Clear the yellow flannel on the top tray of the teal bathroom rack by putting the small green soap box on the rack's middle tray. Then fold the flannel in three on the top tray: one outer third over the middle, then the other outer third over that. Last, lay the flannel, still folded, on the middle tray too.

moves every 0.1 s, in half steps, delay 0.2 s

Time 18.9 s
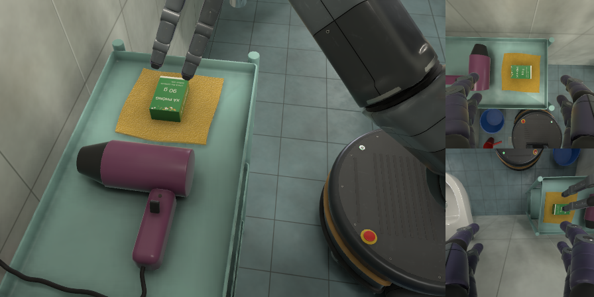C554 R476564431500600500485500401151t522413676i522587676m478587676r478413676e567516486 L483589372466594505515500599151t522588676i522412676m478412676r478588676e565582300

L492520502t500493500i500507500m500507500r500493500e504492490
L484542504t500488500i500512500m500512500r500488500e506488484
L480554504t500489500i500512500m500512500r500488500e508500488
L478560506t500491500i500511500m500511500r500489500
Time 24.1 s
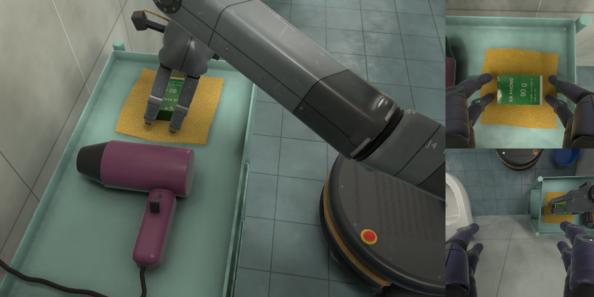C554 R476564431500600500485500401151t522413676i522587676m478587676r478413676e567516486 L472631375466594505515500599107t522564676i522437676m478437676r478563676e570591301

Lt500487500i500511500m500511500r500489500
hold
Li500511500m500511500r500489500
Lt500496500i500504500m500504500r500496500
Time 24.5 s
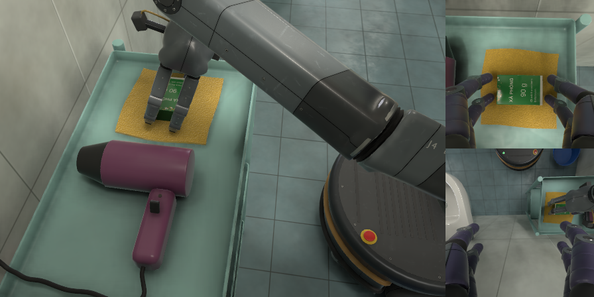C554 R476564431500600500485500401151t522413676i522587676m478587676r478413676e567516486 L472631375466594505515500599099t522559676i522440676m478440676r478560676e570591301

Lt500497500i500504500m500504500r500496500
Lt500496499i500516498m500516498r500484498
Lt500486498i500530495m500530495r500470495
Lt500481497i500536492m500535492r500465492
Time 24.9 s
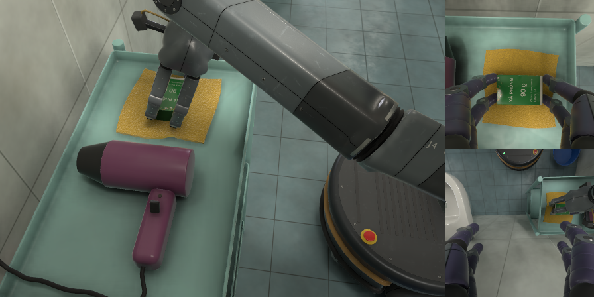C554 R476564431500600500485500401151t522413676i522587676m478587676r478413676e567516486 L472631375466594505515500599083t522551676i522449676m478448676r478552676e570591301

Lt500483498i500529494m500529494r500469494
L502494500t500487499i500524496m500523496r500474496
L504474500t500490499i500520497m500519497r500478497
L508450498t500492499i500517498m500516498r500481498
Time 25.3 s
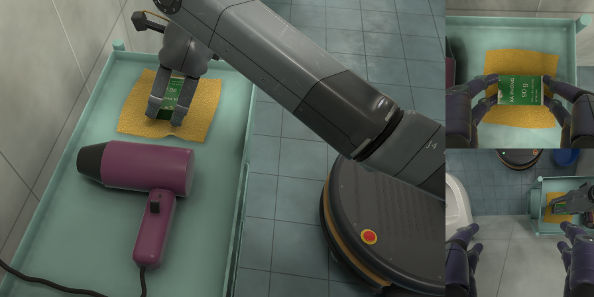C554 R476564431500600500485500401151t522413676i522587676m478587676r478413676e567516486 L472631375466594505515500599079t522551676i522453676m478452676r478550676e570591301

L526432493t500493500i500515499m500514499r500483499
L546428489t500494500i500514499m500513499r500484499
L570448478500500502500e533490455
L591476470t500493499m500514498r500482498e555496441
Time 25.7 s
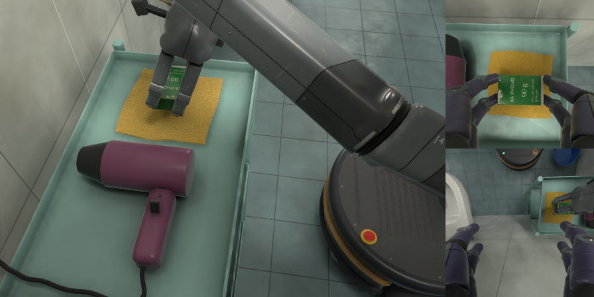C554 R475564431500600500485500401151t522413676i522587676m478587676r478413676e567516486 L475622375466594505515500599080t522551676i522452676m478452676r478551676e570588298

L603496466500500500500t500492499i500516498m500515498r500481498
L603500466500500500500
L605504468500500500500
L603506468500500500500
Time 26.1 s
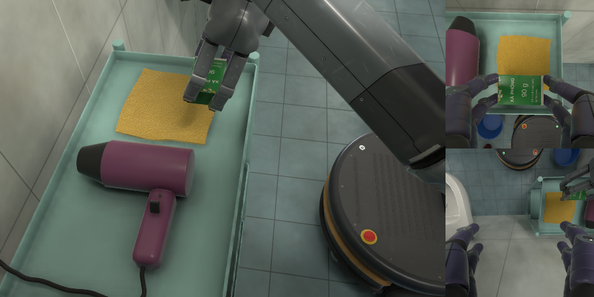C554 R476564431500600500485500401151t522413676i522587676m478587676r478413676e567515486 L493614369464593506515500599080t522552676i522452676m478452676r478551676e580585286

L595514468e575438434
L587524470500500500500e573424440
L573548474t500493500i500515498m500514499r500482498e565414447
L558574479502500502500e551414463
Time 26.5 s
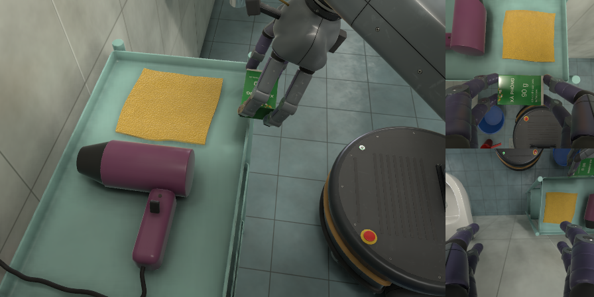C554 R476564431500600500485500401151t522413676i522587676m478587676r478413676e567515486 L514616361462593506515500599080t522552676i522452676m478452676r478551676e596574270

L536594483502500502500e532450481
L514602490500500504500e514498496
L504606492500500504500
L502608494502500504500
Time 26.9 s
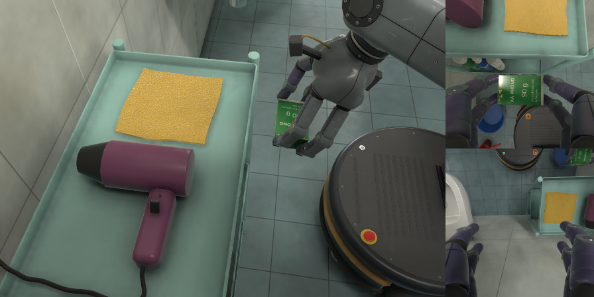C554 R476564431500600500485500401151t522413676i522587676m478587676r478413676e567515486 L527631357461592506515500599080t522552676i522452676m478452676r478551676e607558262

L500606494502500504500
L500606494500500504500
L502606494500500504500
L500606494500500506500
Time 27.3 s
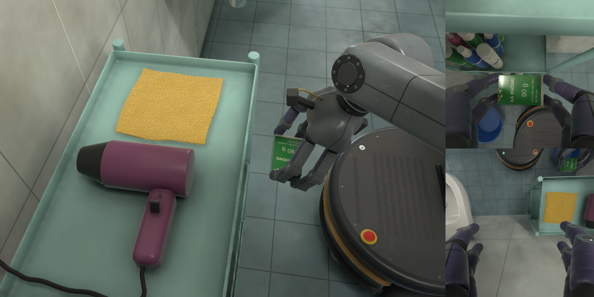C554 R475564431500600500485500401151t522413676i522587676m478587676r478413676e567515486 L527654355458590507515500599080t522552676i522452676m478452676r478551676e609567264

L500608494
L502608494500500504500
L502602494502500506500
L500592494
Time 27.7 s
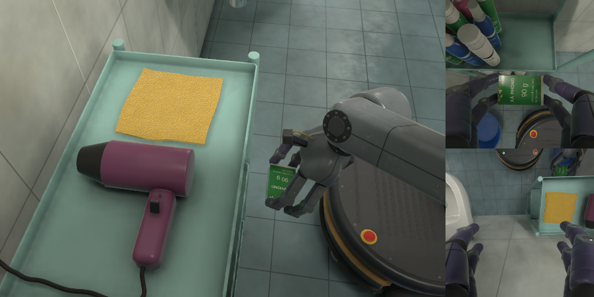C554 R476564431500600500485500401151t522413676i522587676m478587676r478413676e567515486 L527678354455589507515500599080t522552676i522452676m478452676r478551676e612579267

L500574496500500504500
L500556498
L500532498
L500510500
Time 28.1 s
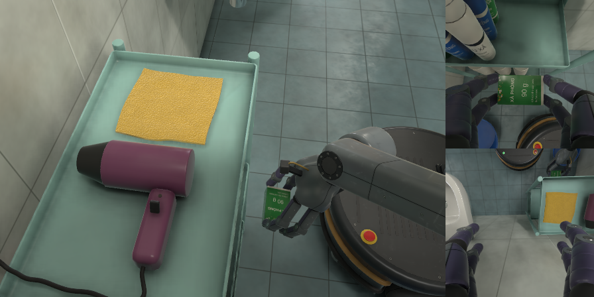C554 R476564431500600500485500401151t522413676i522587676m478587676r478413676e567515486 L526698353453588507515500599080t522552676i522452676m478452676r478551676e614590272

hold
hold
hold
hold
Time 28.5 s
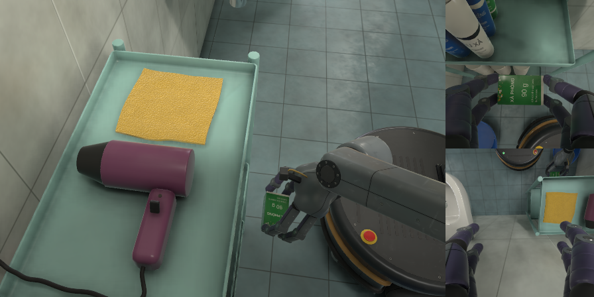C554 R476564431500600500485500401151t522413676i522587676m478587676r478413676e567515486 L527702353452588507515500599080t522552676i522452676m478452676r478551676e615592274

hold
hold
L496500500
L476502505
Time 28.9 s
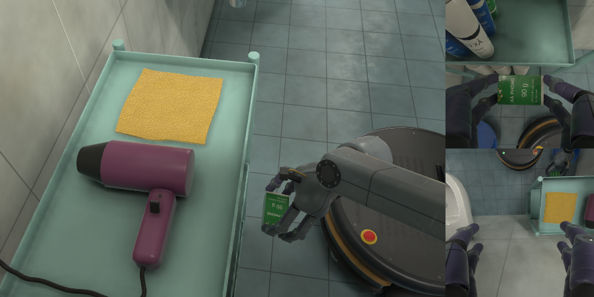C554 R475564431500600500485500401151t522413676i522587676m478587676r478413676e567515486 L527702353452588507515500599080t522552676i522452676m478452676r478551676e615592274

L452506509
L426510514
L410514514
L402518516
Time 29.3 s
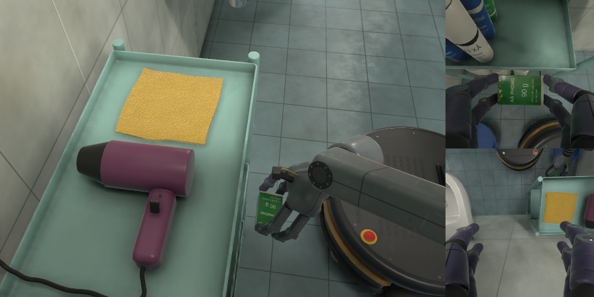C554 R476564431500600500485500401151t522413676i522587676m478587676r478413676e567515486 L521703353452587507515500599080t522552676i522452676m478452676r478551676e613595276

L404524516
L428540512500500496500
L456554507500500492500
L480552504500500492500
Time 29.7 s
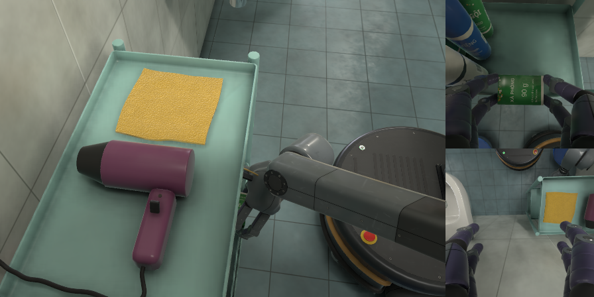C554 R475564431500600500485500401151t522413676i522587676m478587676r478413676e567515486 L501707357453588507515500599080t522552676i522452676m478452676r478551676e603604287

L494538502500500494500
L500518498
L500504498t500494500i500512499m500511499r500486499
Lt500498500i500504500m500504500r500495500
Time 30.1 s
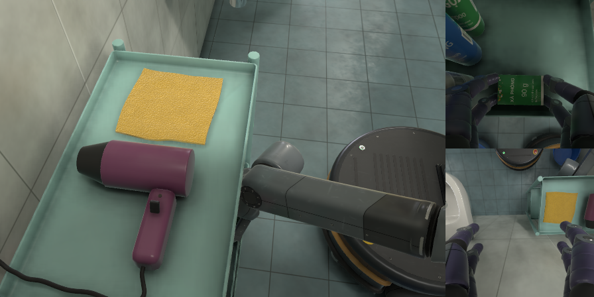C554 R475564431500600500485500401151t522413676i522587676m478587676r478413676e567515486 L495718358458591507515499599080t522552676i522452676m478452676r478551676e597609296

Lt500501500i500499500m500499500r500501500
Lt500502500i500498500m500498500r500502500
Lt500503500i500497500m500496500r500503500
Lt500504500i500496500m500495500r500504500
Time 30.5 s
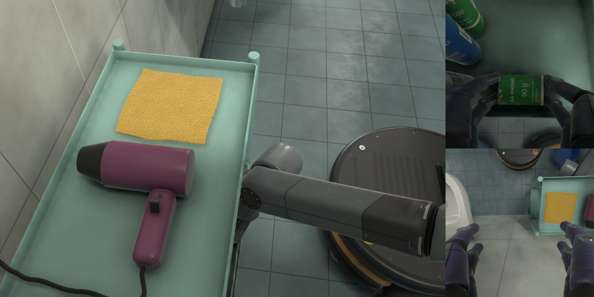C554 R476564431500600500485500401151t522413676i522587676m478587676r478413676e567515486 L494719358458591507515500599082t522553676i522452676m478452676r478552676e597609296

L500502500t500506500i500490500m500488500r500507500
Lt500504500i500492500m500487500r500508500
Lm500488500
Lm500492500r500502500
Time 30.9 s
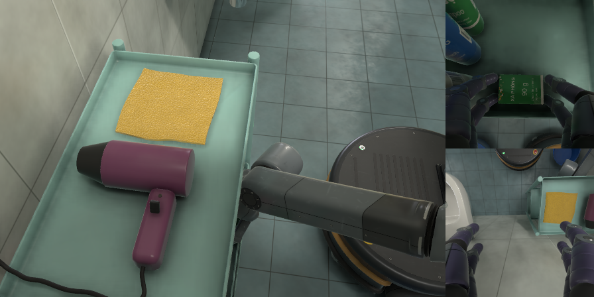C554 R476564431500600500485500401151t522413676i522587676m478587676r478413676e567515486 L495719358458591507515500599091t522557676i522447676m478448676r478557676e597609296

hold
hold
Lm500499500r500499499
Lm500500499
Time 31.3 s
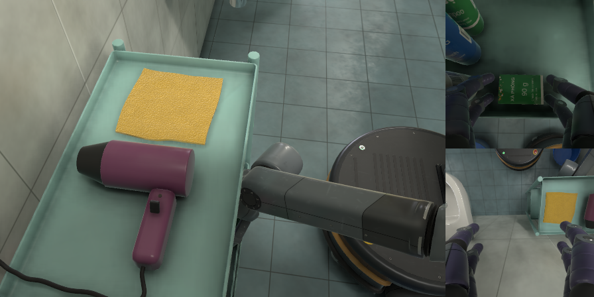C554 R476564431500600500485500401151t522413676i522587676m478587676r478413676e567515486 L495719358458591507515500599098t522559676i522442676m478437676r478561676e597609296

Lm500501500
Lm500502500r500499500
L504490500500500504500
L512468500500500510500m500503500
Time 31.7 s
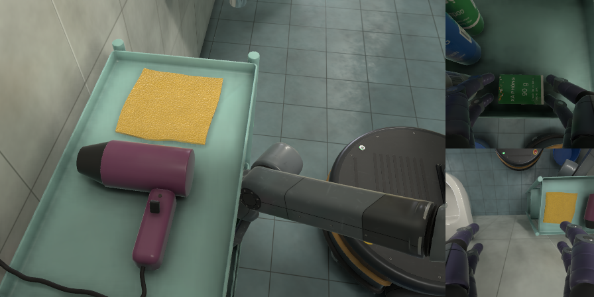C554 R476564431500600500485500401151t522413676i522587676m478587676r478413676e567515486 L495719358458591507515500599098t522559676i522442676m478437675r478560675e597609296

L528448495502500512500m500503500
L554444491502498510500
L578450488502494506500e555470447
L594462488500492500500
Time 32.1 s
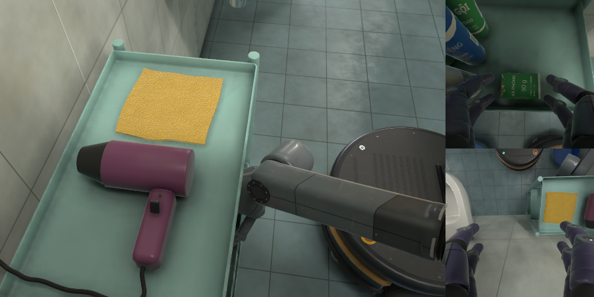C554 R475564431500600500485500401151t522413676i522587676m478587676r478413676e567515486 L497713357453588507515500599098t522559676i522442676m478439676r478560676e601606291

L596464490500488496500t500493500i500507500m500508500r500492500
L588450492500482492500t500489500i500511500m500513500r500487500
L570428496502478490500t500490500i500511500m500513500r500487500
L544408505502476488500t500493500i500511500m500512500r500488500
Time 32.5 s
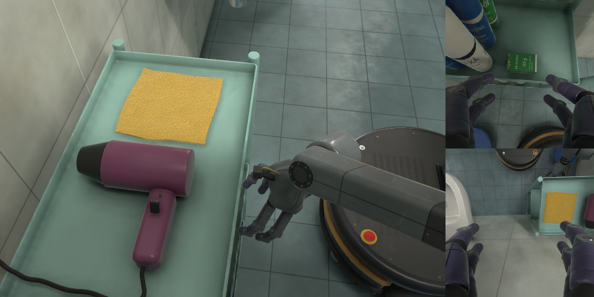C554 R476564431500600500485500401151t522413676i522587676m478587676r478413676e567515486 L516703355451587505509499600096t522558676i522442676m478442676r478558676e612599279

L522396510502472486500t500491500i500512500m500512500r500488500
L508392512502472486500t500489500i500512500m500512500r500488500
L502392512504472488500t500488500i500512500m500512500r500488500
L500390512504472488500t500488500i500506500m500505500r500495500
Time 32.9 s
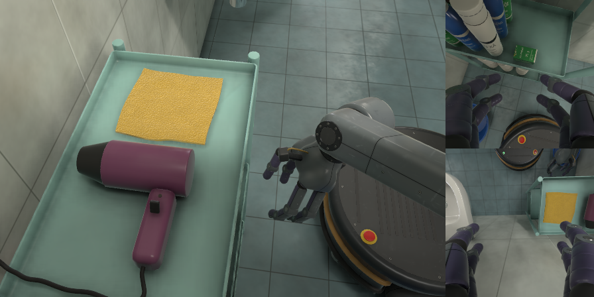C554 R476564431500600500485500401151t522413676i522587676m478587676r478413676e567515486 L527684355458591499491497600070t522546676i522456676m478457676r478543676e614591273

L502390512502472486500t500495500i500506500m500505500r500495500
L502390514502470486500t500499500i500502499m500501500r500499500e472520519
L502390514504470488500t500497499i500508498m500508499r500492499e469524525
L502390512504472488500t500497500i500502500m500502500r500498500e463524529
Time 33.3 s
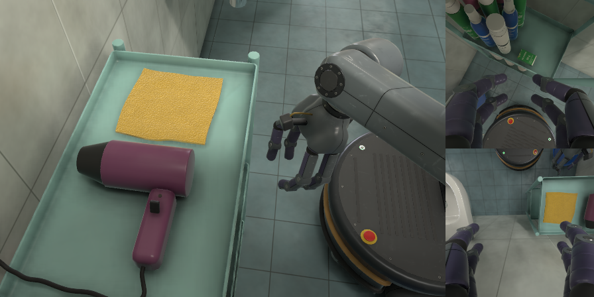C554 R476564431500600500485500401151t522413676i522587676m478587676r478413676e567515486 L528661357467594493470496595046t522532676i522467676m478467676r478533676e609589273

L500392512504472488500t500496499i500505499m500504499r500496499
L500392512504472488500t500500501i500498501m500498501r500502501
L494400514504472488500e433506537
L478414516504468488500e421488534
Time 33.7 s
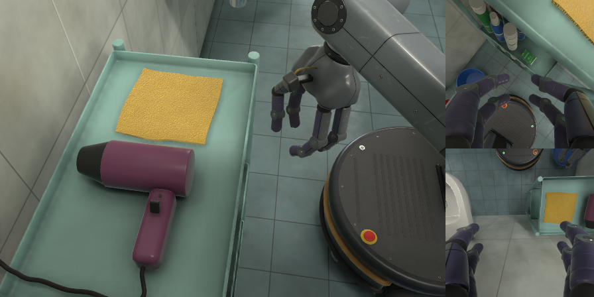C554 R476564431500600500485500401151t522413676i522587676m478587676r478413676e567515486 L529637360476597490450496587039t522530676i522471676m478471675r478529675e602594279

L460436517506464490500e423476530
L440466517508464492500e433476525
L426492516510464494500e442474521
L418506518512464496500e450468517
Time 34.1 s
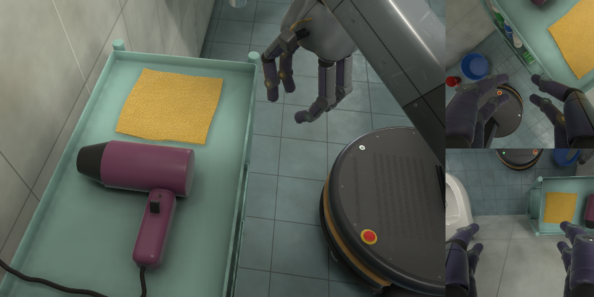C554 R476564431500600500485500401151t522413676i522587676m478587676r478413676e567515486 L525619363486599490431498572041t522530677i522470676m478470676r478530676e587592286

L416512518512464498500e454462515
L414514516510464500500e454460515
L416514516510466500500e458468519
L422514516512468500500e467488527
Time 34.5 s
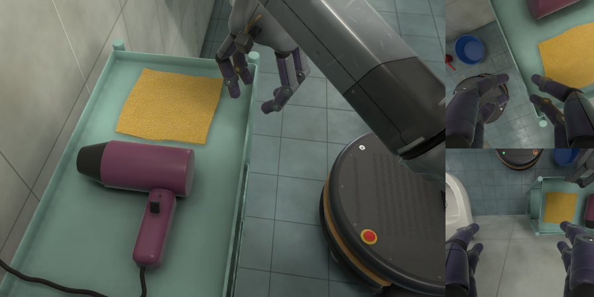C554 R475564431500600500485500401151t522413676i522587676m478587676r478413676e567515487 L509619367493600494414497550041t522530677i522470676m478470676r478530676e575585291

L432512513510472502500
L448510511508478502500
L466506507506486502500
L486504502502494502500
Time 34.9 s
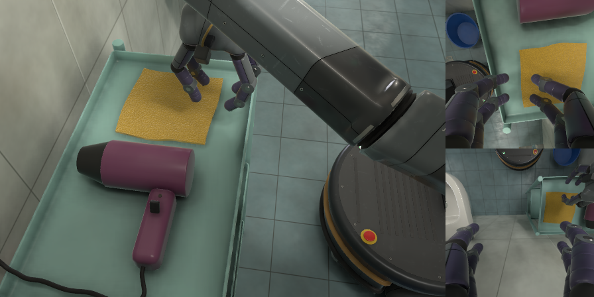C554 R475564431500600500485500401151t522413676i522587676m478587676r478413676e567516486 L492622370495600499404496528041t522530677i522470676m478470676r478530676e567582297

L496500502
hold
hold
hold
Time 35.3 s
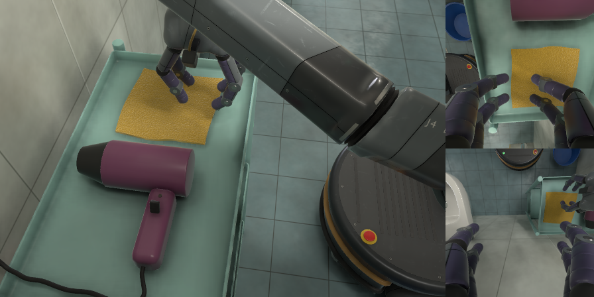C554 R476564431500600500485500401151t522413676i522587676m478587676r478413676e567516486 L487623371495600501402495521041t522530677i522470676m478470676r478530676e565582299

hold
hold
hold
hold
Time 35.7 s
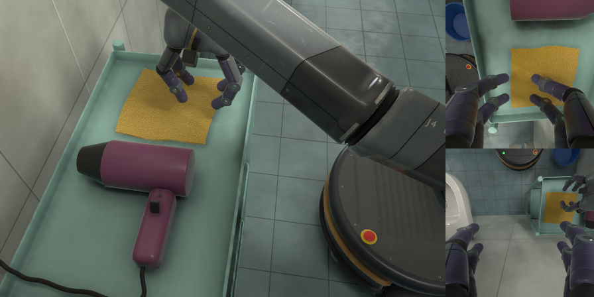C554 R475564431500600500485500401151t522413676i522587676m478587676r478413676e567516486 L487623372495600501402495521041t522530677i522470676m478470676r478530676e565582299

hold
hold
hold
hold
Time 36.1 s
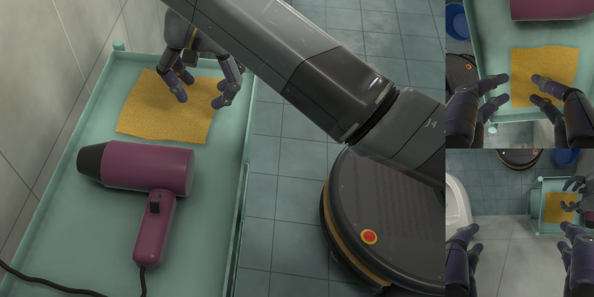C554 R476564431500600500485500401151t522413676i522587676m478587676r478413676e567516486 L487623372495600501402495521041t522530677i522470676m478470676r478530676e565582299

hold
hold
hold
hold
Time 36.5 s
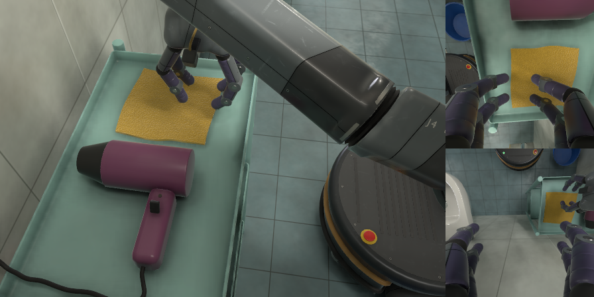C554 R476564431500600500485500401151t522413676i522587676m478587676r478413676e567516486 L487623372495600501402495521041t522530677i522470676m478470676r478530676e565582299

hold
hold
hold
hold
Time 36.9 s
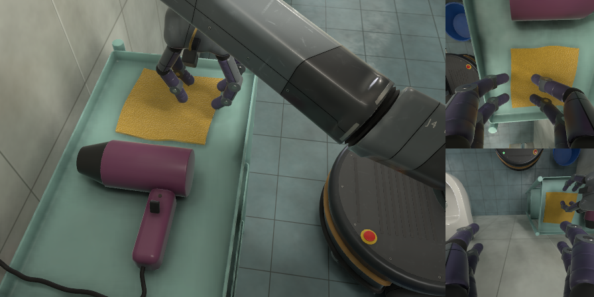C554 R476564431500600500485500401151t522413676i522587676m478587676r478413676e567516486 L487623372495600501402495521041t522530677i522470676m478470676r478530676e565582299

hold
hold
hold
hold
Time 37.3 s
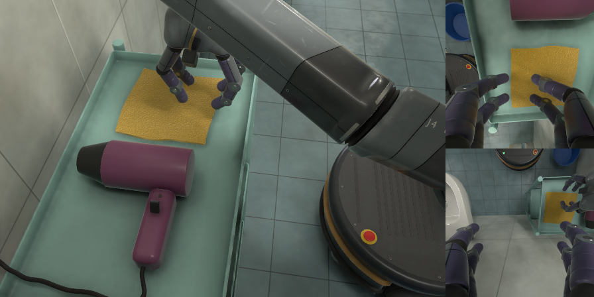C554 R476564431500600500485500401151t522413676i522587676m478587676r478413676e567516486 L487623372495600501402495521041t522530677i522470676m478470676r478530676e565582299

hold
hold
hold
hold
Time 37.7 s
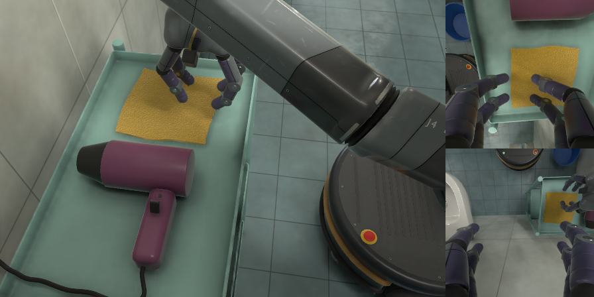C554 R476564431500600500485500401151t522413676i522587676m478587676r478413676e567516486 L487623372495600501402495521041t522530677i522470676m478470676r478530676e565582299

hold
hold
L502504500
L502508502
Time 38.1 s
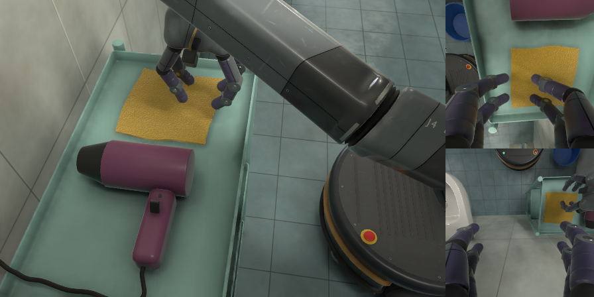C554 R476564431500600500485500401151t522413676i522587676m478587676r478413676e567516486 L487623372495600501402495521041t522530677i522470676m478470676r478530676e565582299

L502510502
L504510502
L504510502
L504510504500502500500
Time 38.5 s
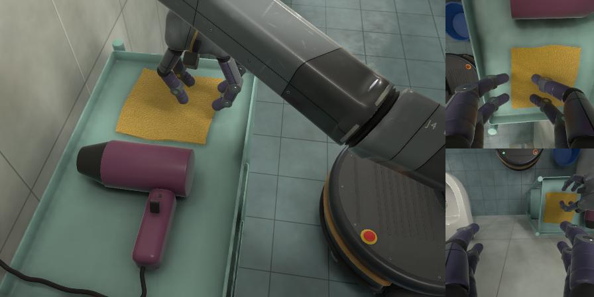C554 R476564431500600500485500401151t522413676i522587676m478587676r478413676e567516486 L487624372495600501402495521041t522530677i522470676m478470676r478530676e565582299

L502510504
L502510502
L500512500
L500512500
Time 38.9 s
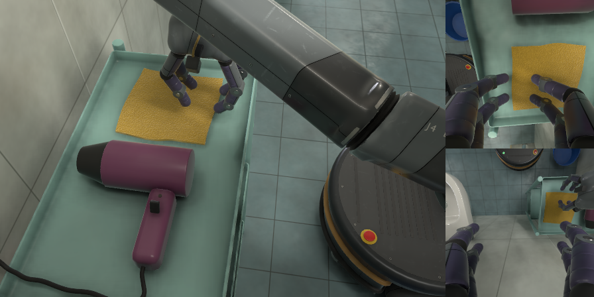C554 R476564431500600500485500401151t522413676i522587676m478587676r478413676e567516486 L488627372495600501403495522041t522530677i522470676m478470676r478530676e566583299

L500510500
L500510500
L502512500
L502510500
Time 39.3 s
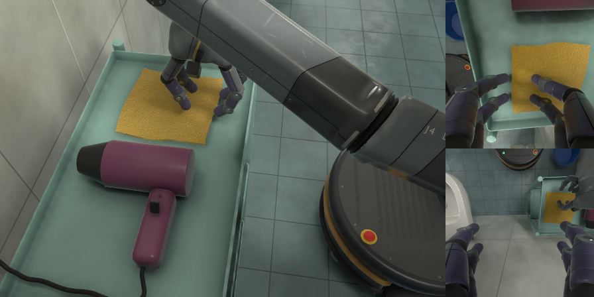C554 R476564431500600500485500401151t522413676i522587676m478587676r478413676e567516486 L488629372495600501403495522041t522530677i522470676m478470676r478530676e566584299

L500508500
L500506500
L500506502
L500506500
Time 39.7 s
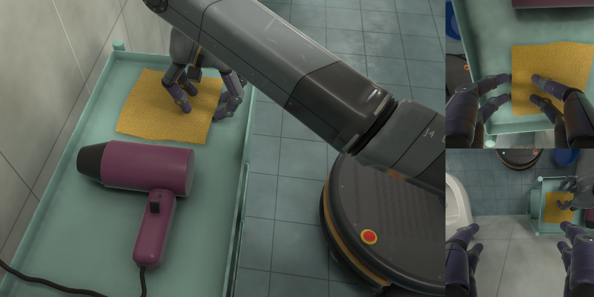C554 R476564431500600500485500401151t522413676i522587676m478587676r478413676e567516486 L488631372495600501403495522041t522530677i522470676m478470676r478530676e567584299

L500506500
L500506500
L500506500
L500500500
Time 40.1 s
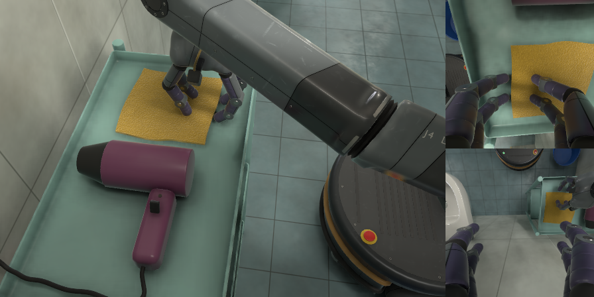C554 R476564431500600500485500401151t522413676i522587676m478587676r478413676e567516486 L488633372495600501403495522041t522530677i522470676m478470676r478530676e567585299

Lt500500499
hold
hold
hold
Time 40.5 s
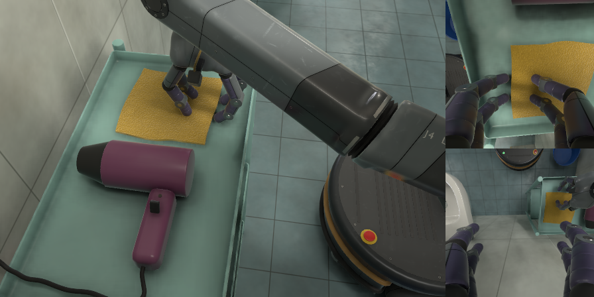C554 R476564431500600500485500401151t522413676i522587676m478587676r478413676e567516486 L488633373495600501403495522041t522530676i522470676m478470676r478530676e567585299

hold
Lr500500499
hold
hold
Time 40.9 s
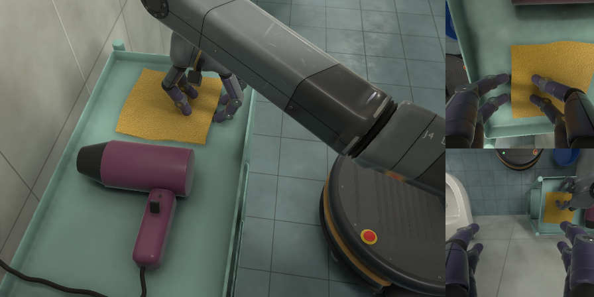C554 R476564431500600500485500401151t522413676i522587676m478587676r478413676e567516486 L488633373495600501403495522041t522530676i522470676m478470676r478530676e567585299

Lm500500499
Lr500500501
hold
hold
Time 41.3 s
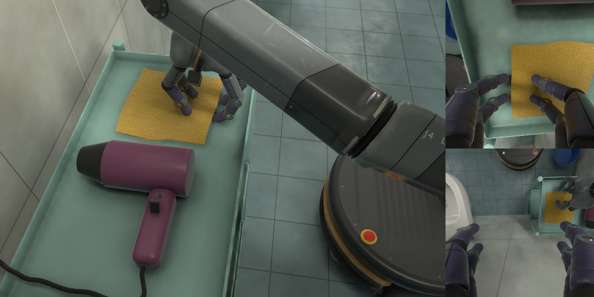C554 R476564431500600500485500401151t522413676i522587676m478587676r478413676e567516486 L488633373495600501403495522041t522530676i522470676m478470676r478530675e567585299

hold
Lm500500501
hold
hold
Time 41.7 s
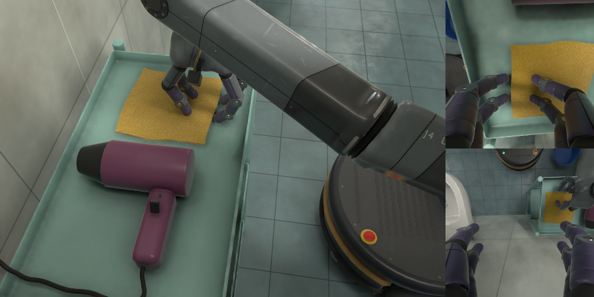C554 R476564431500600500485500401151t522413676i522587676m478587676r478413676e567516486 L488633373495600501403495522041t522530676i522470676m478470675r478530676e567585299

hold
hold
hold
Lr500501500
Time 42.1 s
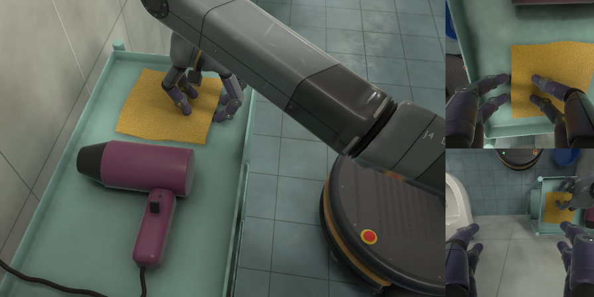C554 R476564431500600500485500401151t522413676i522587676m478587676r478413676e567516486 L488633373495600501403495522041t522530676i522470676m478470676r478530676e567585299

hold
hold
hold
hold
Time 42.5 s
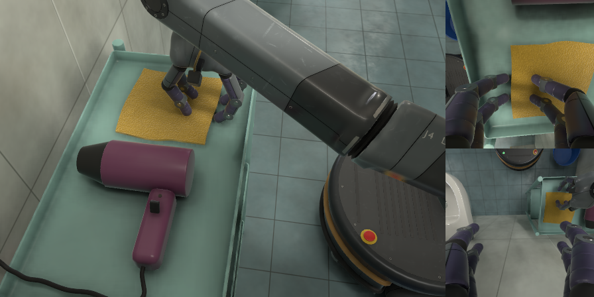C554 R476564431500600500485500401151t522413676i522587676m478587676r478413676e567516486 L488633373495600501403495522041t522530676i522470676m478470676r478530676e567585299

hold
hold
Lm500501500
Lm500501499
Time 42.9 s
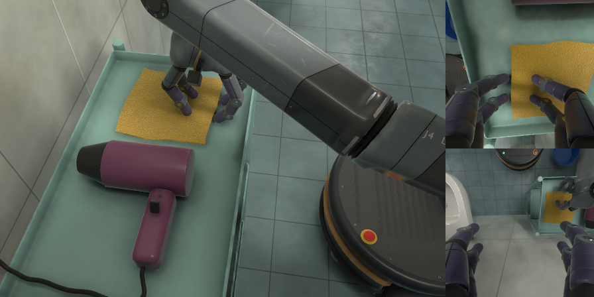C554 R476564431500600500485500401151t522413676i522587676m478587676r478413676e567516486 L488633373495600501403495522041t522530676i522470676m478470676r478530676e567585299

hold
hold
Lm500499501
Lm500499501
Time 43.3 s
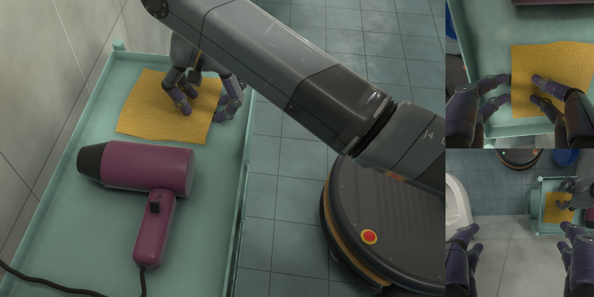C554 R476564431500600500485500401151t522413676i522587676m478587676r478413676e567516486 L488633373495600501403495522041t522530676i522470676m478471676r478530676e567585299

Lr500500499
L502502500
hold
L502504500
